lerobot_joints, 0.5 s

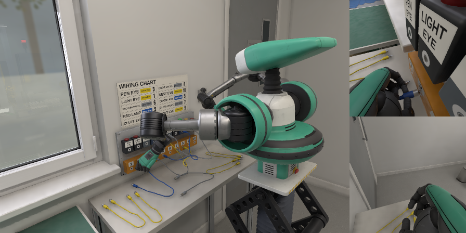R joints 124 24 -124 106 -83 109 25, 446 -198 282, 44 -30 -85, -57 -82 0, 10, tips 17 29 106, 17 65 108, 6 43 74, -10 40 66, -21 39 59. L joints 93 40 -119 90 -128 75 -10, 575 267 83, 49 -13 -86, 5 -98 17, 0, tips 17 -38 105, 19 -60 107, 6 -45 63, -10 -43 56, -22 -42 51. Torso joints 318. Base. Camera -371 810 666, 74 -61 -27, -65 -76 -5
{"right_j1.pos": 124.3, "right_j2.pos": 23.5, "right_j3.pos": -124.3, "right_j4.pos": 105.8, "right_j5.pos": -83.3, "right_j6.pos": 108.8, "right_j7.pos": 24.7, "right_grip.pos": 11, "right_thumb_x.pos": 17.2, "right_thumb_y.pos": 29.0, "right_thumb_z.pos": 106.2, "right_index_x.pos": 17.4, "right_index_y.pos": 65.3, "right_index_z.pos": 107.8, "right_middle_x.pos": 6.3, "right_middle_y.pos": 43.5, "right_middle_z.pos": 74.2, "right_ring_x.pos": -10.0, "right_ring_y.pos": 40.0, "right_ring_z.pos": 66.1, "right_little_x.pos": -20.9, "right_little_y.pos": 39.5, "right_little_z.pos": 59.1, "left_j1.pos": 92.6, "left_j2.pos": 39.8, "left_j3.pos": -118.9, "left_j4.pos": 89.8, "left_j5.pos": -128.1, "left_j6.pos": 74.8, "left_j7.pos": -10.1, "left_grip.pos": 0, "left_thumb_x.pos": 16.6, "left_thumb_y.pos": -37.7, "left_thumb_z.pos": 105.2, "left_index_x.pos": 18.8, "left_index_y.pos": -60.1, "left_index_z.pos": 107.2, "left_middle_x.pos": 6.5, "left_middle_y.pos": -45.3, "left_middle_z.pos": 62.7, "left_ring_x.pos": -10.1, "left_ring_y.pos": -42.8, "left_ring_z.pos": 55.7, "left_little_x.pos": -22.0, "left_little_y.pos": -41.8, "left_little_z.pos": 50.8, "t1.pos": 317.8, "forward.pos": 0.0, "left.pos": 0.0, "turn_left.pos": 0.0}

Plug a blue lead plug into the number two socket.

{"right_j1.pos": 124.1, "right_j2.pos": 23.3, "right_j3.pos": -124.4, "right_j4.pos": 105.3, "right_j5.pos": -83.4, "right_j6.pos": 108.7, "right_j7.pos": 24.3, "right_grip.pos": 11, "right_thumb_x.pos": 17.2, "right_thumb_y.pos": 28.6, "right_thumb_z.pos": 106.5, "right_index_x.pos": 17.1, "right_index_y.pos": 65.7, "right_index_z.pos": 107.7, "right_middle_x.pos": 6.2, "right_middle_y.pos": 43.6, "right_middle_z.pos": 73.7, "right_ring_x.pos": -10.1, "right_ring_y.pos": 40.0, "right_ring_z.pos": 65.7, "right_little_x.pos": -21.4, "right_little_y.pos": 39.5, "right_little_z.pos": 58.7, "left_j1.pos": 92.2, "left_j2.pos": 38.7, "left_j3.pos": -118.5, "left_j4.pos": 87.3, "left_j5.pos": -127.5, "left_j6.pos": 74.1, "left_j7.pos": -11.4, "left_grip.pos": 0, "left_thumb_x.pos": 21.2, "left_thumb_y.pos": -57.4, "left_thumb_z.pos": 92.4, "left_index_x.pos": 22.1, "left_index_y.pos": -41.0, "left_index_z.pos": 94.1, "left_middle_x.pos": 6.5, "left_middle_y.pos": -44.9, "left_middle_z.pos": 63.0, "left_ring_x.pos": -10.4, "left_ring_y.pos": -42.4, "left_ring_z.pos": 56.0, "left_little_x.pos": -21.4, "left_little_y.pos": -41.0, "left_little_z.pos": 51.6, "t1.pos": 317.8, "forward.pos": 0.2, "left.pos": 0.0, "turn_left.pos": 0.0}
